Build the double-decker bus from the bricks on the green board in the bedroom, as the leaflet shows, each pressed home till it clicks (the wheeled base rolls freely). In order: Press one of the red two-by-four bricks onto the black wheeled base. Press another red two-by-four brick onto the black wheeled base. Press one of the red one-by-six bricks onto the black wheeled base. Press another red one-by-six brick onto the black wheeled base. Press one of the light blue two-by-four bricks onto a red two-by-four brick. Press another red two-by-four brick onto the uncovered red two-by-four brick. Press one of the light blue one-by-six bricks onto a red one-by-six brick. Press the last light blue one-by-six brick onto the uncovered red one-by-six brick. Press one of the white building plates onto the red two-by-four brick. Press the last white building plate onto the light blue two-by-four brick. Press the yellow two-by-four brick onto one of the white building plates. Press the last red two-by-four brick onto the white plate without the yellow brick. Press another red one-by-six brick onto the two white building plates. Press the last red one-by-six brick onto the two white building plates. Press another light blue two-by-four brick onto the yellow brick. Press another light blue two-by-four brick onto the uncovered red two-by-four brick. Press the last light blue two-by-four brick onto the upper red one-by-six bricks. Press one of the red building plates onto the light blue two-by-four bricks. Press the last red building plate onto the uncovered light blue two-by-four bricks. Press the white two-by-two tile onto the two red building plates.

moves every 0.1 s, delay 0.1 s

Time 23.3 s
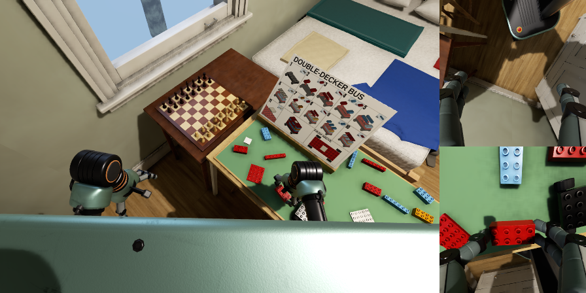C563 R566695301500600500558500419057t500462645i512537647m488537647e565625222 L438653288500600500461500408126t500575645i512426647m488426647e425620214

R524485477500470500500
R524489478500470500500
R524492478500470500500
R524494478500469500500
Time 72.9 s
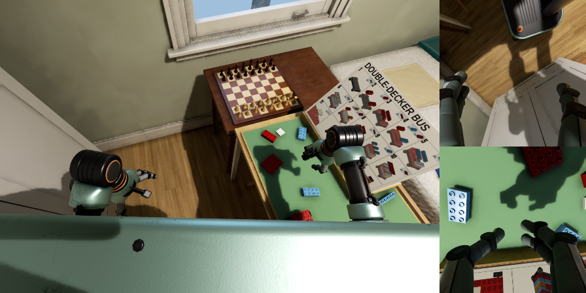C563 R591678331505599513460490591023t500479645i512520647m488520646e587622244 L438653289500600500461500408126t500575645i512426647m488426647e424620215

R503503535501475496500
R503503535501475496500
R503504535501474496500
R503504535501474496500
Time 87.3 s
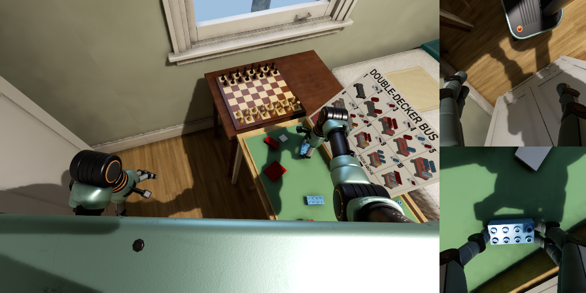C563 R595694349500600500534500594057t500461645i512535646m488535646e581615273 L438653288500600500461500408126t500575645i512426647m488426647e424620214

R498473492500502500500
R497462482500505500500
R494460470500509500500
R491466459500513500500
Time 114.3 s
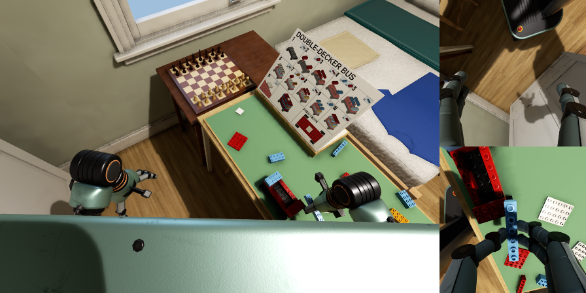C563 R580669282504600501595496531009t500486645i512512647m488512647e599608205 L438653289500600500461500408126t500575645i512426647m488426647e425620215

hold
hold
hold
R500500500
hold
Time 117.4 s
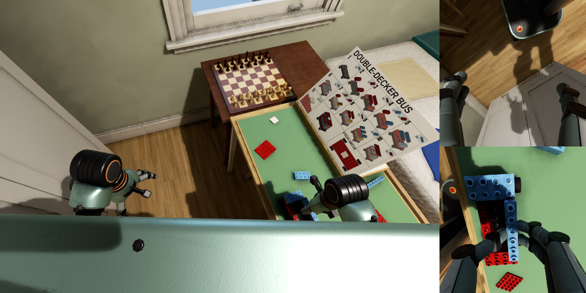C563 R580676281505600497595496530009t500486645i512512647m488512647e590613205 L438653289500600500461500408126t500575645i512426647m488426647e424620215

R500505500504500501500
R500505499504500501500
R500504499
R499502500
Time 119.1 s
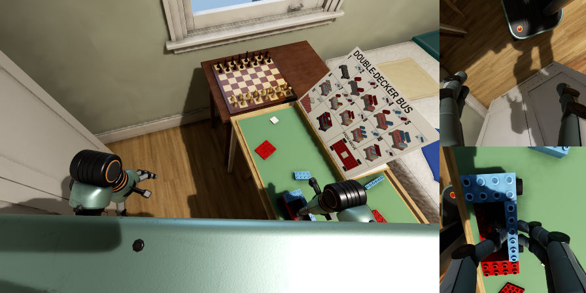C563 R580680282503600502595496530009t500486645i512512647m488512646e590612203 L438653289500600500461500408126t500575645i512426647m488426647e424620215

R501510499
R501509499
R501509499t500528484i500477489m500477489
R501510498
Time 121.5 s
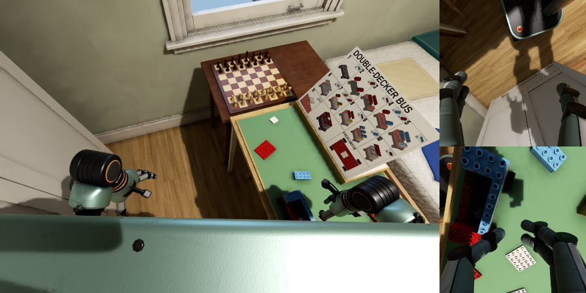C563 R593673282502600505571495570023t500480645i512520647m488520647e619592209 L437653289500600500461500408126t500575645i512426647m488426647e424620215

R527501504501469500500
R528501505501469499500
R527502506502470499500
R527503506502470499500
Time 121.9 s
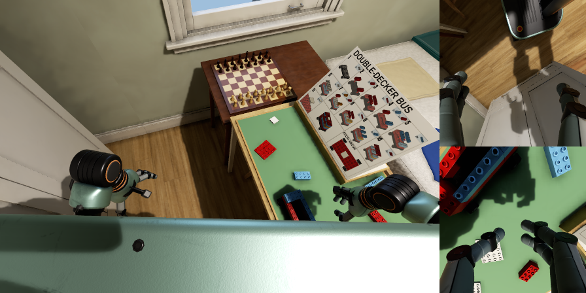C563 R604674284500600506534494594023t500480646i512520647m488520647e633574219 L437653289500600500461500408126t500575645i512426647m488426647e424620215

R526503506502469499500
R526502507502469499500
R526502508502470499500
R526502509502470498500
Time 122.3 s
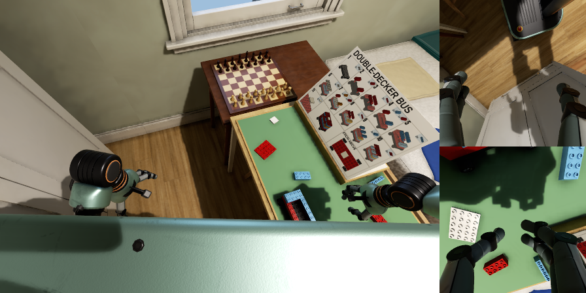C563 R615675287498600509491491599023t500479646i512520647m488520647e639560231 L437653289500600500461500408126t500575645i512426647m488426647e424620215

R526503509503469498500
R526503510503469498500
R525503510503469497500
R524503511503469497500
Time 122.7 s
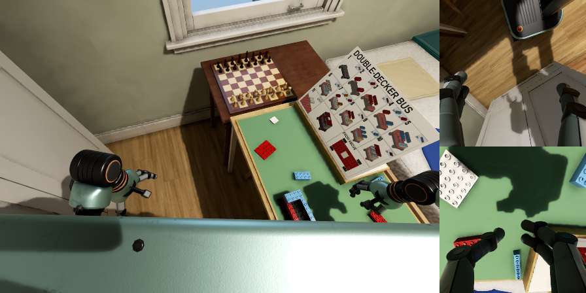C563 R626677291496599511450489586023t500479646i512520647m488520647e639559233 L437653289500600500461500408126t500575645i512426647m488426647e424620215

R524503511503469497500
R524504513503468497500
R524504513503469497500
R524504514504469496500
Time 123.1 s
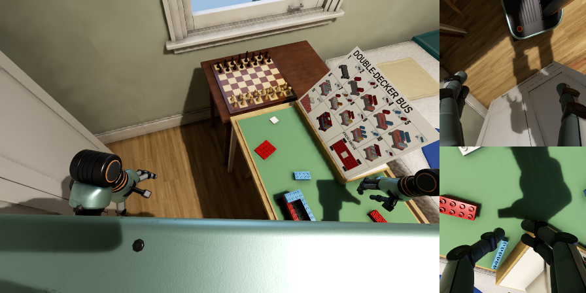C563 R638679297494599513415488552023t500479646i512520647m488520647e635573227 L437653289500600500461500408126t500575645i512426647m488426647e424620215

R523503514504469496500
R523504515504469496500
R522504516504469496500
R522505517504469496500
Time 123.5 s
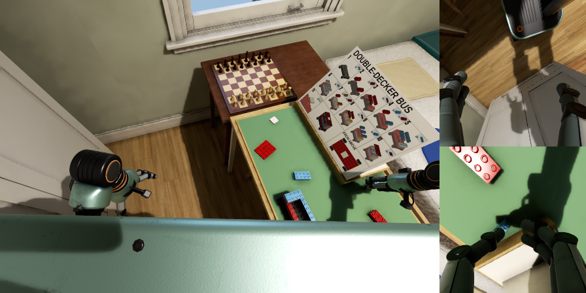C563 R647681303492598515401490511023t500479646i512520647m488520647e630583229 L437653289500600500461500408126t500575645i512426647m488426647e424620215

R522505518504470495500
R519505517504473495500
R516504515503477496500
R511504511502483497500
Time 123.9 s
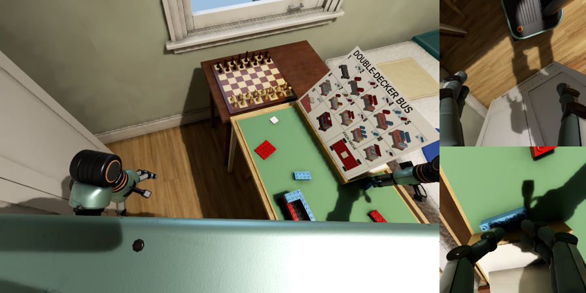C563 R656683310491598517404496473023t500479646i512520647m488520647e625592238 L437653289500600500461500408126t500575645i512426647m488426647e424620215

R506504507502489498500
R502502502
hold
R500498499500500499500
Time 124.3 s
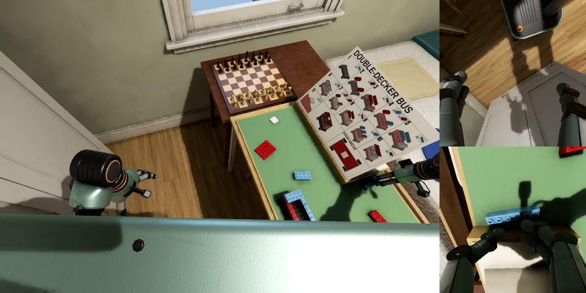C563 R657684312490598518407497463023t500479646i512520647m488520647e624595241 L437653288500600500461500408126t500575645i512426647m488426647e424620214

hold
hold
hold
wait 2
R498498498
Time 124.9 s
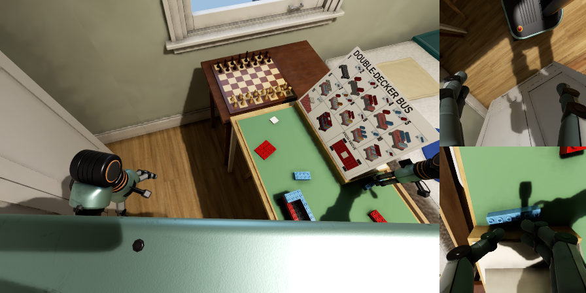C563 R658684313491598517407498463023t500479646i512520647m488520647e624594241 L437653289500600500461500408126t500575645i512426647m488426647e424620215

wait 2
R499498500
hold
R500499499500498500500t500492500i500508500m500508500
R500501497501494499500t500483500i500516500m500517500
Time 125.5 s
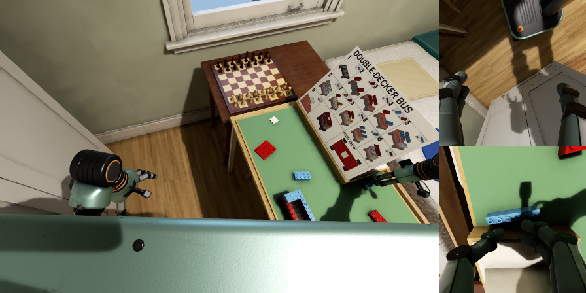C563 R657684312491598517407498463023t500479646i512520647m488520647e624594241 L437653289500600500461500408126t500575645i512426647m488426647e424620215

R500502496501492498500t500476500i500524500m500524500
R501503495501492498500t500473500i500527500m500527500
R501503496501492499500t500474500i500528500m500527500
R500503496501493499500t500481499
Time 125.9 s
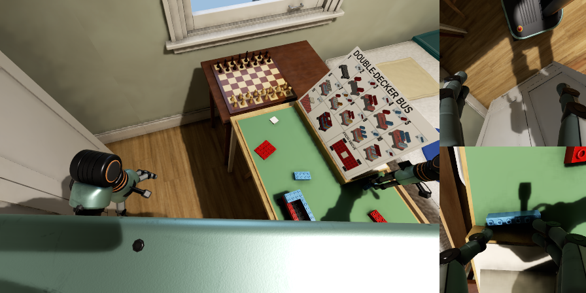C563 R658685311491598517411500455067t500457646i512541647m488541647e624594240 L437653289500600500461500408126t500575645i512426647m488426647e424620215

R500502497501494499500t500489499i500511499m500511499
R500502497500495499500
R500503498500496499500
R500503498
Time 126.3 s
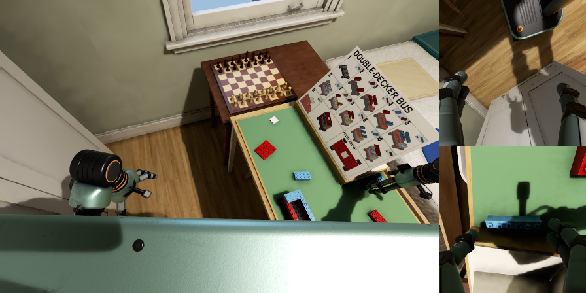C563 R658687310490598517415501447104t500439645i512560647m488560647e623595241 L437653289500600500461500408126t500575645i512426647m488426647e424620215

R499506498501499499500
R499511498
R499513499500499500500
R500511500
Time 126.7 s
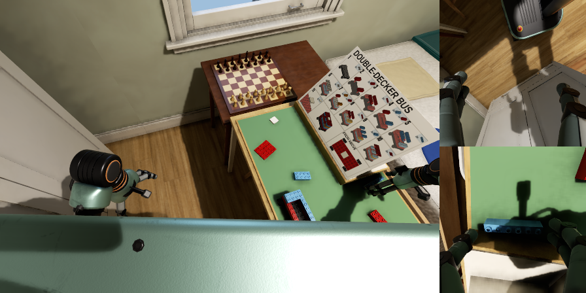C563 R658690310491598518417502445105t500439645i512561647m488560647e622597242 L437653289500600500461500408126t500575645i512426647m488426647e424620215

R499506500
R499502499
hold
hold
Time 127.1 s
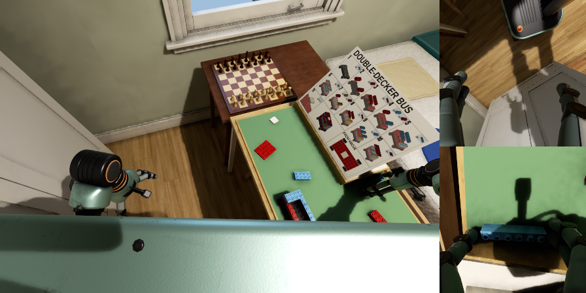C563 R658694310491598518417502444105t500438645i512561647m488560647e620599245 L437653289500600500461500408126t500575645i512426647m488426647e424620214

hold
Rt500513500m500488500
hold
Rm500489500
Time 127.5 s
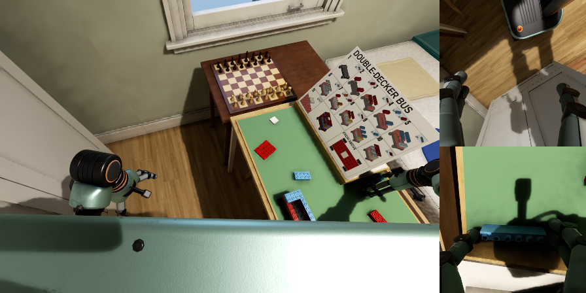C563 R658694310491598518417502444094t500446645i512561647m488554646e620599245 L437653289500600500461500408126t500575645i512426647m488426647e424620215

Rt500512499m500490500
Rt500512499m500486500
Rm500485500
Rm500483500
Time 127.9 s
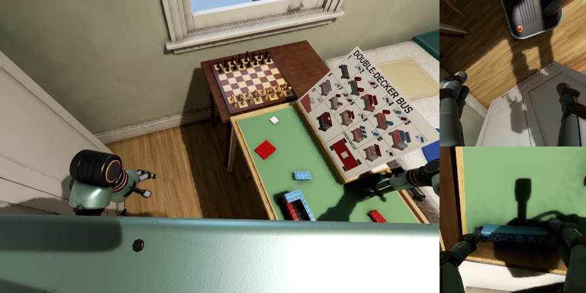C563 R658694310491598518417502444092t500448644i512561647m488555646e620599245 L437653289500600500461500408126t500575645i512426647m488426647e424620215

hold
Rm500484500
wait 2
R499496499
R499493498
R498492493
R497494487
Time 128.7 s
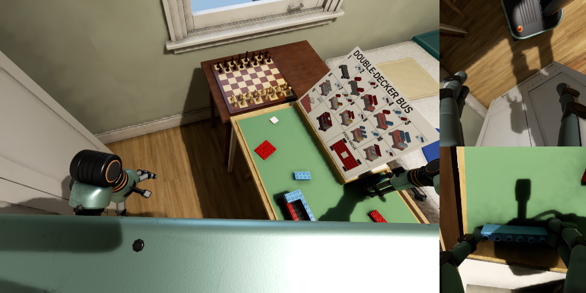C563 R658692309491598517417502444092t500448644i512561647m488555646e621598242 L437653289500600500461500408126t500575645i512426647m488426647e424620215

R495496479
R493498475
R493498476
R494499482
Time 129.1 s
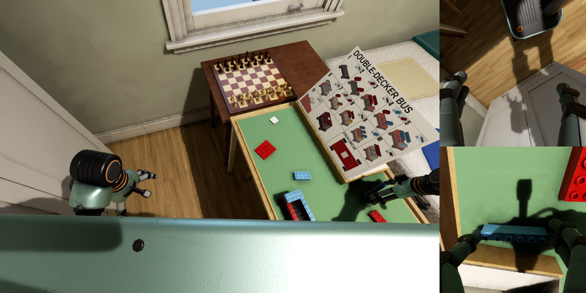C563 R656691300491598518417502444092t500448644i512561647m488555646e625593233 L437653289500600500461500408126t500575645i512426647m488426647e424620215

R496502490
R498504497
R499504500
R499502500
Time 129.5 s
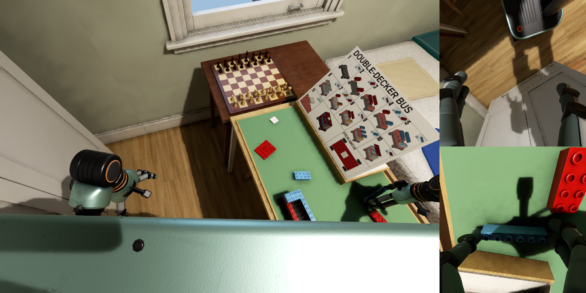C563 R655693298491598518417502444092t500448644i512561647m488555646e625592231 L437653289500600500461500408126t500575645i512426647m488426647e424620215

R499501499
hold
hold
hold
Rt500505500m500492500
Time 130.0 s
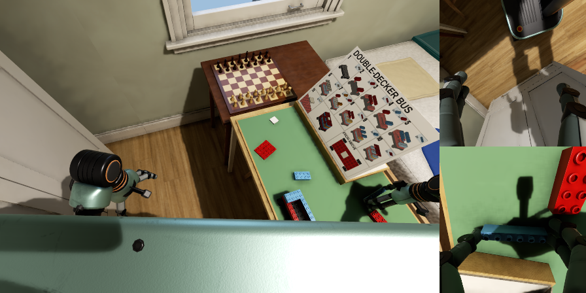C563 R655694298491598518417502444093t500448644i512561647m488556646e624593231 L437653289500600500461500408126t500575645i512426647m488426647e424620215

Rt500501500m500500501
Rt500498500i500502500m500501500
R499498499t500497500i500503500m500502500
R500494499t500496500i500505500m500503500
R500489499t500497500i500502500
R500484500t500495501i500499500m500504500
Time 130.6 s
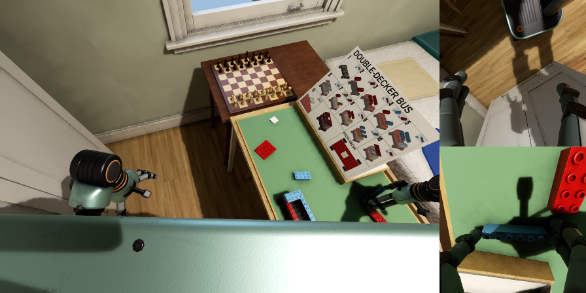C563 R656692298491598518417502444100t500444644i512565647m488559646e625592230 L437653289500600500461500408126t500575645i512426647m488426647e424620215

R499480500t500495501i500496500m500502500
R499479499
R498480499m500500501
R498487500t500499500
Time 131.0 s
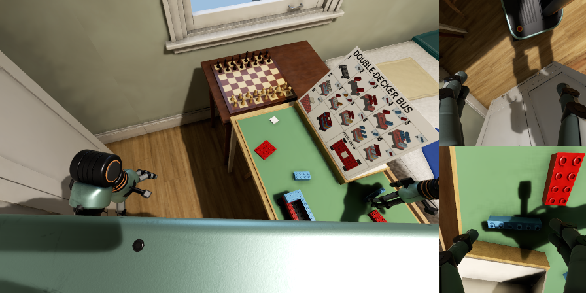C563 R656685298491598518417502444104t500439645i512561647m488561646e629586229 L437653289500600500461500408126t500575645i512426647m488426647e424620215

hold
Rm500499500
hold
R500498499500501500500t500504500i500496500m500496500
R499494499499504500500t500512500i500488500m500488500
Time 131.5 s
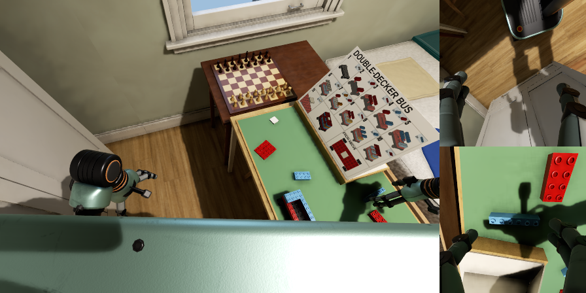C563 R655683298491598518417502444104t500439645i512561647m488560647e631582228 L437653289500600500461500408126t500575645i512426647m488426647e424620215

R499491500498509501500i500488500m500488500
R499490500497518502500t500509500i500488500m500488500
R499492501496526503500t500505500i500488500m500488500
R498494501495530503500t500503500i500488500m500488500
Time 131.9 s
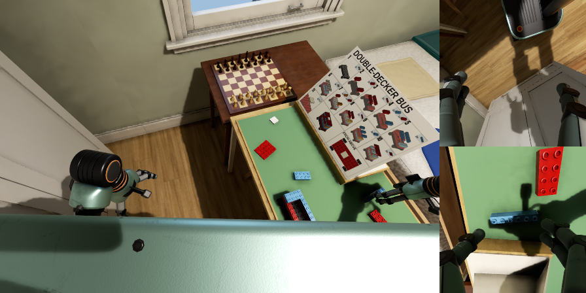C563 R655680298492598516406498465078t500451645i512546647m488546647e632578229 L437653289500600500461500408126t500575645i512426647m488426647e424620215

R498496501494531503500t500505500i500488500m500488500
R498497500494533502500t500507500i500488500m500488500
R498498501494533502500t500509500i500488500m500488500
R498499501495533501500t500509500i500495500m500495500
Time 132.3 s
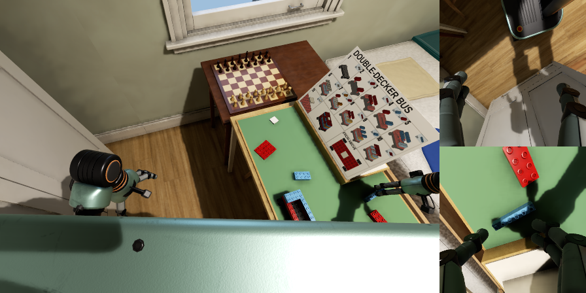C563 R655679298495599510401493510057t500458645i512532647m488532647e632580229 L437653289500600500461500408126t500575645i512426647m488426647e424620215

R498500501495533501500t500512500i500495500m500495500
R498501500495533501500t500512500i500496500m500497500
R498501501496532500500t500503499i500496499m500496499
R498503500496533500500t500511497i500488497m500488497
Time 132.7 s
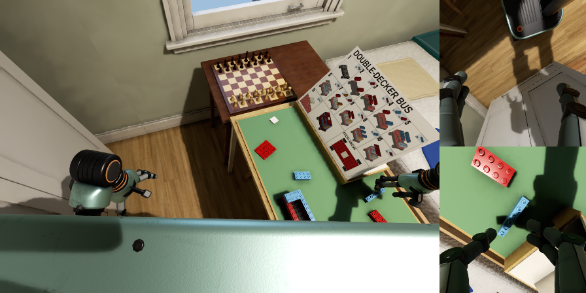C563 R655680299497600506413494549041t500469645i512528647m488528647e631583230 L437653289500600500461500408126t500575645i512426647m488426647e424620215

R498503501496533499500t500502500i500499500m500498500
R499505500496529499500t500512498i500493499m500493499
R499505501497524499500t500499502i500505502m500505502
R499506500498518499500m500504501
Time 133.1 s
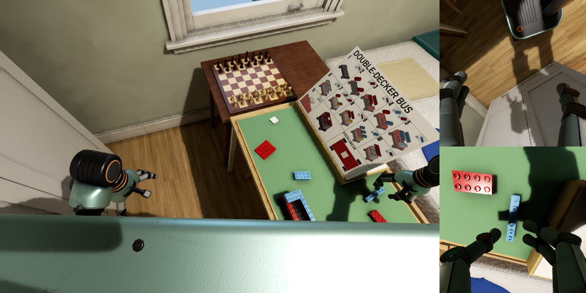C563 R655682299499600501442499581028t500476644i512522646m488521646e628587232 L437653289500600500461500408126t500575645i512426647m488426647e424620215

R499506500499511499500
Ri500502500
hold
hold
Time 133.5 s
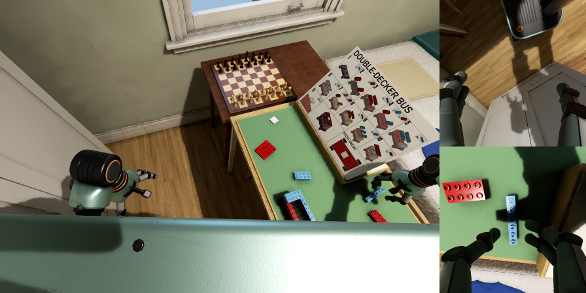C563 R655684299500600500454500589035t500473646i512526647m488526647e626591234 L437653289500600500461500408126t500575645i512426647m488426647e424620215

R498506498
R497513497
R497517498
R499516499
R499513500
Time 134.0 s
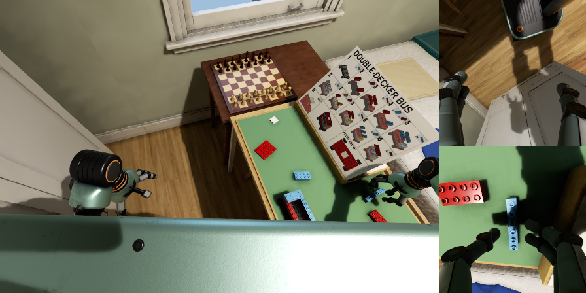C563 R654690299500600500453500589036t500473646i512526647m488526647e622596235 L437653289500600500461500408126t500575645i512426647m488426647e424620215

R499509499
R500504499
hold
R499499499
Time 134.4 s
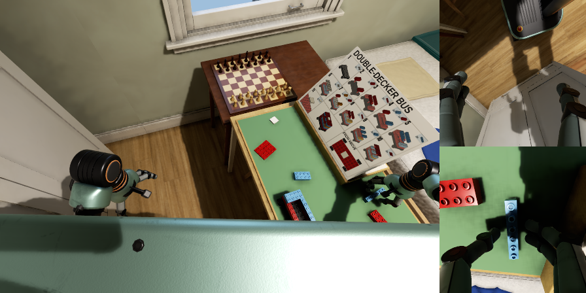C563 R654693299500600500453500588036t500473646i512526647m488526647e621598236 L437653289500600500461500408126t500575645i512426647m488426647e424620215

hold
Rt500505500i500496500m500496500
Rt500506500i500495500m500495500
Rm500495500
Rt500506500i500495500m500495500
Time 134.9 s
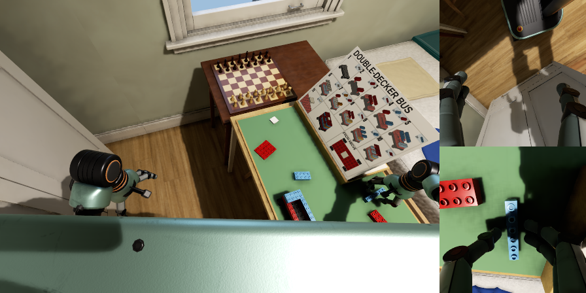C563 R654694299500600500453500588030t500476646i512523647m488523647e621598236 L437653289500600500461500408126t500575645i512426647m488426647e424620215

Rt500506500i500495500m500495500
Rt500506500i500495500m500495500
Rt500506500i500495500m500495500
Rt500506500i500495500m500495500
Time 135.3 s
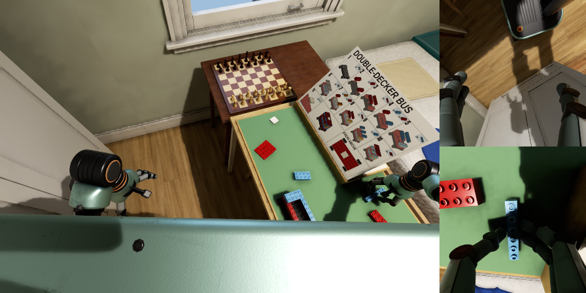C563 R654694299500600500453500588016t500484646i512517647m488517647e621598236 L437653289500600500461500408126t500575645i512426647m488426647e424620215

Rt500506500i500495500m500495500
Rt500506498i500496499m500496499
Rt500517492i500488495m500488495
Rt500527484i500480490m500480490
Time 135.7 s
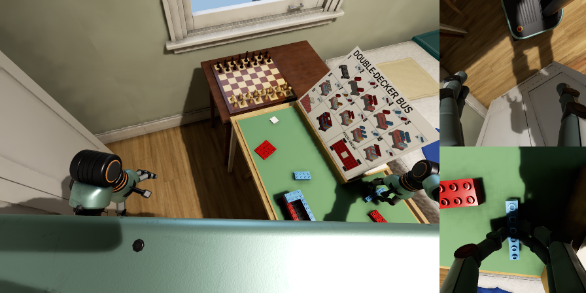C563 R654693299500600500453500588012t500486647i512515647m488515647e621598236 L437653289500600500461500408126t500575645i512426647m488426647e424620215

Rt500529481i500477488m500477488
Rt500529482i500476488m500476488
Ri500476489
Rt500528484
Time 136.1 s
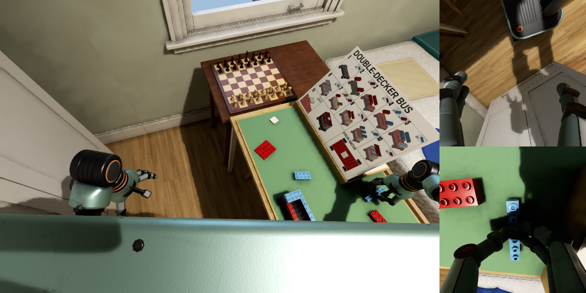C563 R654694299500600500453500588009t500488645i512515646m488515646e621598236 L437653289500600500461500408126t500575645i512426647m488426647e424620215

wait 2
R499497499
R498491498500499500500
R494484495500497500500
R483479488500491500500
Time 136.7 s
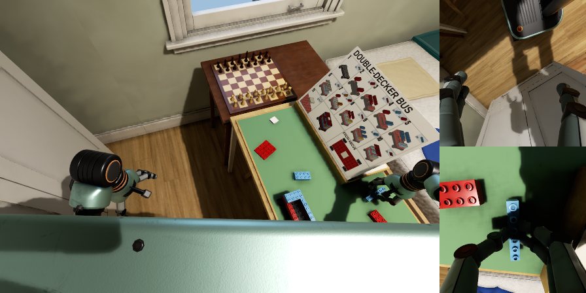C563 R654692298500600500453500588009t500488645i512515646m488514646e621597235 L437653289500600500461500408126t500575645i512426647m488426647e424620215

R472478481500486500500
R463481477500482501500
R459483478500481501500
R457485479500480501500
